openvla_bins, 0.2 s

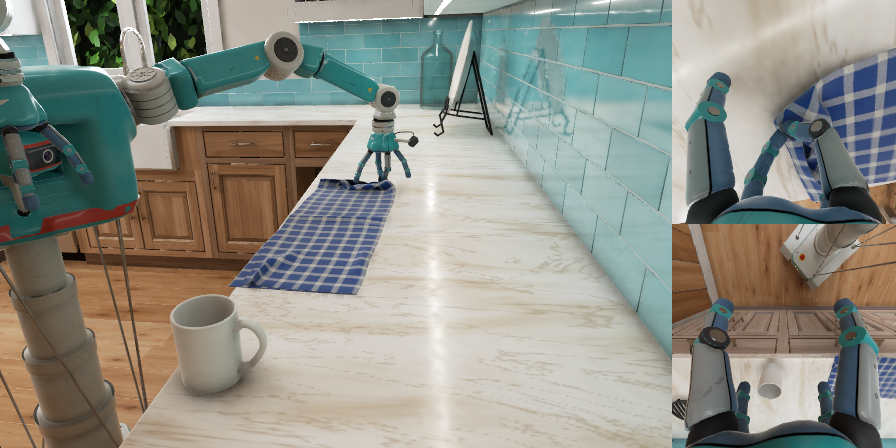R -396 -46 626, 3 93 36, 81 -24 53, 126, tips 0 -73 123, 72 0 123, 0 72 123, -72 0 123. L 129 -129 1358, 2 93 36, 26 34 -90, 0, tips 0 7 121, 75 0 122, 0 -4 118, -75 0 122. Camera 401, -3 -93 -36

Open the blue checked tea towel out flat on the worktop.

128 128 128 128 128 128 255 128 128 128 128 128 128 128 128 128 128 128 128 129 129 130 128 128 128 0 128 128 128 128 128 128 128 128 128 128 128 128
